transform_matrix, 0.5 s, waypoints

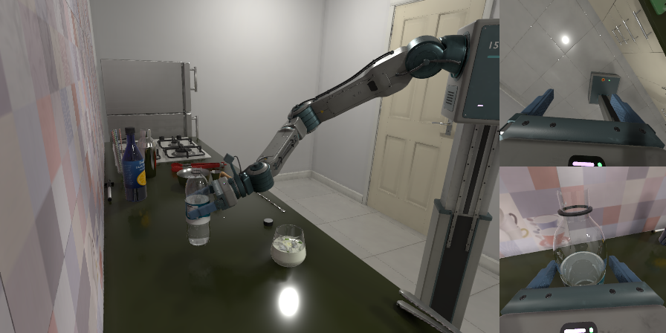R 478 -803 117, 54 -77 -34, -82 -58 0, 99. L 451 377 414, 0 0 -100, 0 -100 0, 110. Camera 1154 -383 476, -90 -33 -29, -35 94 2
right matrix: 0.200 -0.818 0.540 0.478 -0.277 -0.575 -0.770 -0.803 0.940 0.005 -0.342 0.117; gripper: 0.099
left matrix: 1.000 -0.001 0.000 0.451 -0.001 -1.000 0.000 0.377 0.000 0.000 -1.000 0.414; gripper: 0.110

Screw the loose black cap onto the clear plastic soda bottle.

right matrix: 0.195 -0.838 0.510 0.444 -0.354 -0.545 -0.760 -0.757 0.915 -0.032 -0.403 0.130
left matrix: 1.000 -0.001 0.001 0.450 -0.001 -1.000 -0.001 0.377 0.001 0.001 -1.000 0.414
